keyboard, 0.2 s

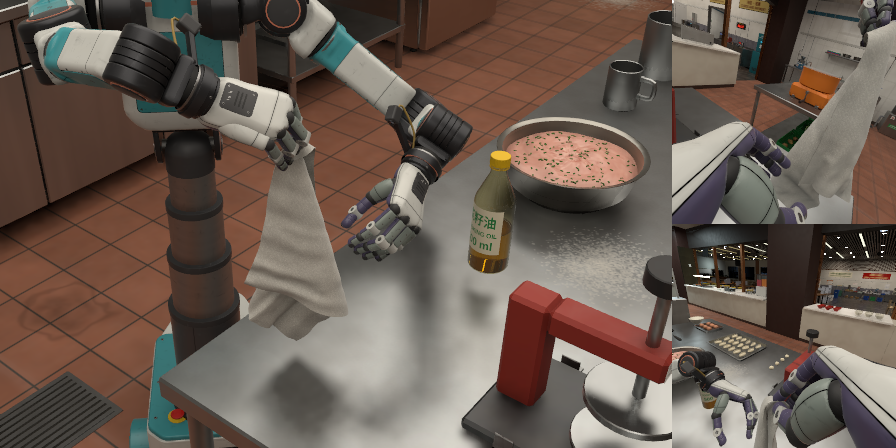R -59 526 1000, 32 81 49, 92 -14 -37, 0, tips 16 46 119, 21 59 122, 4 57 122, -12 53 120, -28 56 107. L 31 728 1086, -80 57 -17, -20 0 98, 42, tips 15 -20 122, 21 -76 123, 4 -76 123, -13 -77 120, -28 -78 107. Camera 914, 0 55 84, 100 -1 0

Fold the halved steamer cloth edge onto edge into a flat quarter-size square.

L> x1
